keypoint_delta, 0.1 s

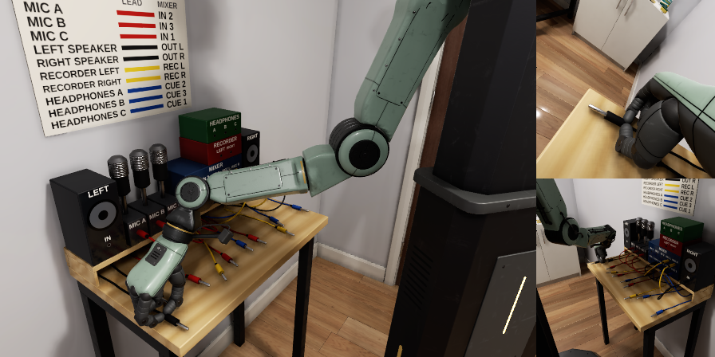R -204 541 534, 0 100 0, -62 1 -78, 0, tips 22 46 128, 25 65 130, 8 53 84, -13 49 75. Base. Camera 539, 1 39 92, 100 -2 0

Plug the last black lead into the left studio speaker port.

R503495497501500500501500500t501509496i502491495m500500496r500500497 B500500500
